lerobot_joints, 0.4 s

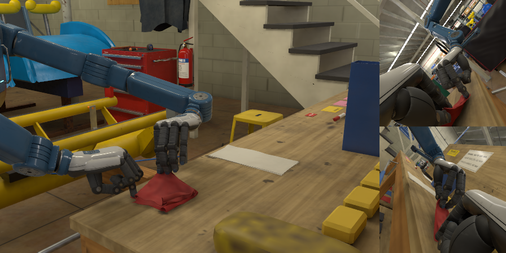R joints -58 105 13 127 -41 -42 122, 629 -391 876, 54 6 -84, 80 27 53, 0, tips 30 63 114, 24 69 177, 8 62 106, -14 57 94, -32 55 85. L joints 72 -13 -82 26 147 -78 -111, 721 -335 922, -18 -59 -79, 56 60 -58, 0, tips 18 -55 178, 31 -71 178, 5 -73 178, -18 -70 173, -39 -73 155. Torso joints 380. Camera 681 -1382 1345, 10 96 -28, 99 -11 -1
{"right_j1.pos": -58.4, "right_j2.pos": 104.7, "right_j3.pos": 12.9, "right_j4.pos": 127.3, "right_j5.pos": -41.3, "right_j6.pos": -41.6, "right_j7.pos": 122.5, "right_grip.pos": 0, "right_thumb_x.pos": 29.7, "right_thumb_y.pos": 62.8, "right_thumb_z.pos": 114.1, "right_index_x.pos": 24.3, "right_index_y.pos": 68.8, "right_index_z.pos": 176.8, "right_middle_x.pos": 8.5, "right_middle_y.pos": 62.2, "right_middle_z.pos": 105.7, "right_ring_x.pos": -14.1, "right_ring_y.pos": 56.6, "right_ring_z.pos": 94.0, "right_little_x.pos": -31.9, "right_little_y.pos": 55.1, "right_little_z.pos": 84.8, "left_j1.pos": 71.9, "left_j2.pos": -12.6, "left_j3.pos": -82.1, "left_j4.pos": 26.3, "left_j5.pos": 146.9, "left_j6.pos": -78.0, "left_j7.pos": -111.4, "left_grip.pos": 0, "left_thumb_x.pos": 17.8, "left_thumb_y.pos": -54.5, "left_thumb_z.pos": 177.6, "left_index_x.pos": 30.7, "left_index_y.pos": -71.2, "left_index_z.pos": 178.2, "left_middle_x.pos": 5.1, "left_middle_y.pos": -73.1, "left_middle_z.pos": 178.4, "left_ring_x.pos": -17.9, "left_ring_y.pos": -69.8, "left_ring_z.pos": 173.1, "left_little_x.pos": -39.2, "left_little_y.pos": -72.7, "left_little_z.pos": 155.2, "t1.pos": 380.3}

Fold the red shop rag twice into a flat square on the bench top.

{"right_j1.pos": -58.7, "right_j2.pos": 104.9, "right_j3.pos": 13.0, "right_j4.pos": 127.2, "right_j5.pos": -41.3, "right_j6.pos": -41.6, "right_j7.pos": 122.6, "right_grip.pos": 0, "right_thumb_x.pos": 29.7, "right_thumb_y.pos": 62.9, "right_thumb_z.pos": 114.1, "right_index_x.pos": 24.9, "right_index_y.pos": 62.0, "right_index_z.pos": 174.5, "right_middle_x.pos": 8.3, "right_middle_y.pos": 62.2, "right_middle_z.pos": 105.5, "right_ring_x.pos": -14.1, "right_ring_y.pos": 56.7, "right_ring_z.pos": 93.9, "right_little_x.pos": -31.9, "right_little_y.pos": 55.0, "right_little_z.pos": 84.8, "left_j1.pos": 71.9, "left_j2.pos": -12.3, "left_j3.pos": -82.0, "left_j4.pos": 26.6, "left_j5.pos": 146.9, "left_j6.pos": -78.0, "left_j7.pos": -111.4, "left_grip.pos": 0, "left_thumb_x.pos": 22.0, "left_thumb_y.pos": -63.7, "left_thumb_z.pos": 175.3, "left_index_x.pos": 29.9, "left_index_y.pos": -66.6, "left_index_z.pos": 176.6, "left_middle_x.pos": 5.6, "left_middle_y.pos": -69.8, "left_middle_z.pos": 177.0, "left_ring_x.pos": -17.9, "left_ring_y.pos": -70.2, "left_ring_z.pos": 173.1, "left_little_x.pos": -39.3, "left_little_y.pos": -73.0, "left_little_z.pos": 155.2, "t1.pos": 380.1}
